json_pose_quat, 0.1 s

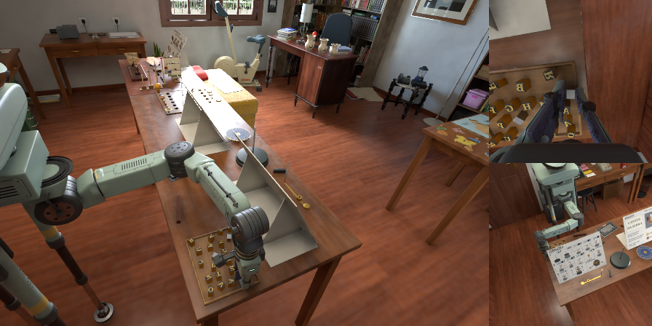R 657 -350 36, 0 0 -100, -14 -99 0, 19. Base. Camera 457 -680 746, 37 71 -60, 90 -42 6
{"arm": {"position": [0.657, -0.350, 0.036], "rotation": [0.002, -0.997, 0.072, -0.001], "gripper": 0.019}, "base": [0.000, 0.000, 0.000]}

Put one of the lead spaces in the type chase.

{"arm": {"gripper": 0.011}}
